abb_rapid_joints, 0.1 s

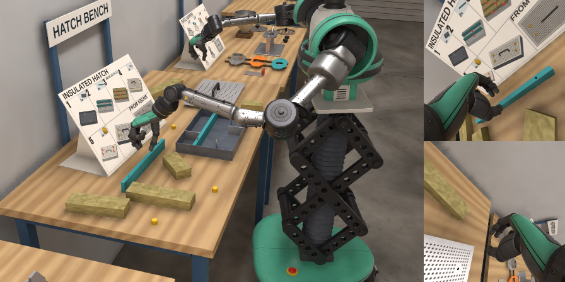R joints 44 71 -47 104 29 -84 55, 492 -477 138, -14 -35 -93, 85 -52 7, 26, tips 15 26 124, 24 67 125, 7 67 125, -10 40 66, -21 39 59. L joints 49 38 -41 79 39 -62 5, 631 260 83, 5 17 -98, -95 30 0, 26, tips 15 -26 124, 24 -68 125, 7 -67 126, -10 -40 66, -22 -39 59. Torso joints 305. Base. Camera 385 1581 831, 2 -88 -48, -100 -3 1
T_ROB_R: MoveAbsJ [43.9,71.2,-46.8,104.0,29.4,-84.2,55.0], vmax, fine, tool0;
T_ROB_R: g_MoveTo 25.6;
T_ROB_R: Set_thumb [14.7,26.4,124.4];
T_ROB_R: Set_index [23.6,66.7,125.1];
T_ROB_R: Set_middle [6.6,67.4,125.4];
T_ROB_R: Set_ring [-9.9,40.3,66.3];
T_ROB_R: Set_little [-21.1,39.2,59.4];
T_ROB_L: MoveAbsJ [48.6,37.5,-41.1,79.4,39.4,-62.3,5.3], vmax, fine, tool0;
T_ROB_L: g_MoveTo 26.2;
T_ROB_L: Set_thumb [14.8,-26.1,124.5];
T_ROB_L: Set_index [23.5,-67.7,125.2];
T_ROB_L: Set_middle [6.7,-67.0,125.7];
T_ROB_L: Set_ring [-9.8,-40.1,66.1];
T_ROB_L: Set_little [-21.7,-39.1,59.3];
Set_torso [305.3];
Set_base [0.0,0.0,0.0];

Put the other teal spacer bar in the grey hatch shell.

T_ROB_R: g_MoveTo 25.5;
T_ROB_R: Set_thumb [14.8,26.4,124.4];
T_ROB_R: Set_index [23.5,66.8,125.1];
T_ROB_R: Set_middle [6.6,67.5,125.3];
T_ROB_R: Set_ring [-10.0,40.3,66.4];
T_ROB_R: Set_little [-21.5,39.1,58.7];
T_ROB_L: MoveAbsJ [48.0,37.1,-41.3,78.5,38.9,-61.1,5.2], vmax, fine, tool0;
T_ROB_L: g_MoveTo 26.6;
T_ROB_L: Set_thumb [14.9,-26.1,123.7];
T_ROB_L: Set_index [23.4,-68.3,125.1];
T_ROB_L: Set_middle [6.7,-66.9,125.7];
T_ROB_L: Set_little [-21.5,-39.1,59.3];
